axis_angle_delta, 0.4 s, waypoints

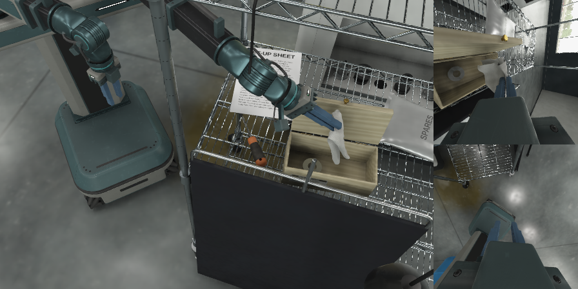R 432 48 921, -1 0 -100, 50 -87 -1, 24. L 846 490 1025, 50 66 -56, 35 44 83, 3. Camera 1213 5 1812, -48 22 -85, 44 90 -1

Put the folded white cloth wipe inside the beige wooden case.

right position: 0.0 0.0 0.0
left position: 5.6 7.4 0.0; rotation: -0.45 -0.88 -0.18 0.5; gripper: 0.0
